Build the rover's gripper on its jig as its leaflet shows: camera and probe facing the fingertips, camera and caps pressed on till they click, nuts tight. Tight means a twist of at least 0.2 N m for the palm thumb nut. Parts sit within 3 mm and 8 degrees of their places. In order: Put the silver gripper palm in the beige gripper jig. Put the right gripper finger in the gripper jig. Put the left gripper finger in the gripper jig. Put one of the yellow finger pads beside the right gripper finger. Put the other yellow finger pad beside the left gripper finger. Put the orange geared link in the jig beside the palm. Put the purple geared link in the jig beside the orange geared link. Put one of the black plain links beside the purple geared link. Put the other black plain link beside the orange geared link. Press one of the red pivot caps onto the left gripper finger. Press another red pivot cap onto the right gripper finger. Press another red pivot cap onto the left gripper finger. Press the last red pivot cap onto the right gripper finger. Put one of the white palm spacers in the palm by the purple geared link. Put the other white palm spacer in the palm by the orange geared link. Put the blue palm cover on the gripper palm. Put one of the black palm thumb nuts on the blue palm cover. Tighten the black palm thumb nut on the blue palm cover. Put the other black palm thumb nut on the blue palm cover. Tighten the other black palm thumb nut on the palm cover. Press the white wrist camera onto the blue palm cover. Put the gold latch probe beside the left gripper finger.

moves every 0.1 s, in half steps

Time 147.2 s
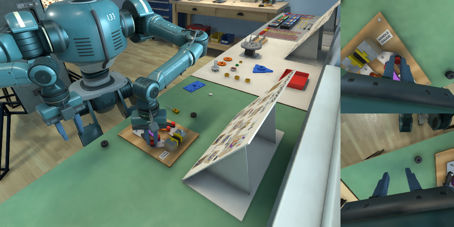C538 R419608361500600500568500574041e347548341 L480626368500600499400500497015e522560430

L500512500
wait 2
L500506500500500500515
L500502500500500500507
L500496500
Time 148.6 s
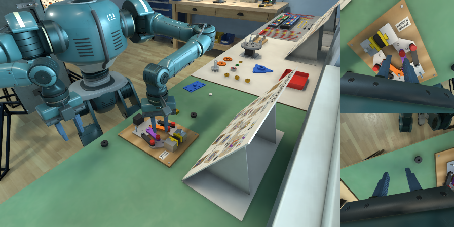C538 R419608361500600500568500574041e347548341 L489620380501600499401500486030e530557440

L570500593502476500500
L573502597502476500500
L573502597502476500500e542488617
L573502597502476500500
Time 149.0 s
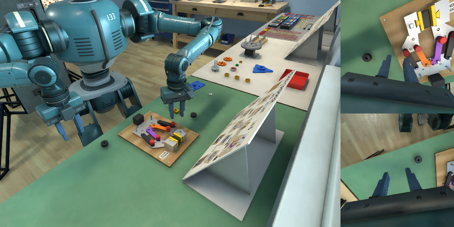C538 R419608361500600500568500574041e347548341 L505620401501600499405500469030e541556463

L573500597502474500500
L573500597502474500500
L574500596500476500500
L574500596500476500500
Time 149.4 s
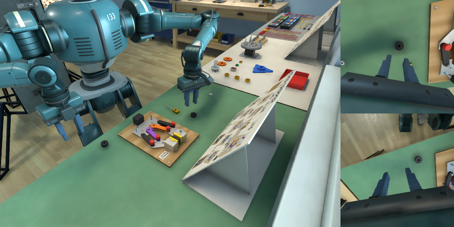C538 R419608361500600500568500574041e347548341 L521620421501600499412500452030e544554490

L573500597502476500500
L573500597502474500500
L573502597502474498500
L572500593500476498500
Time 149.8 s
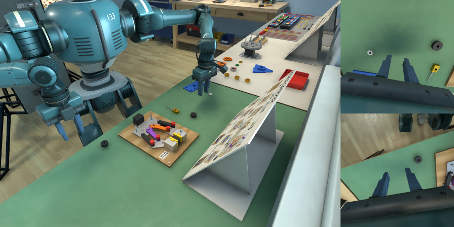C538 R419608361500600500568500574041e347548341 L537621442501600500423500436030e537552514

L567500586500478500500
L553504569500482500500
L536510551502488500500
L523514527502494498500
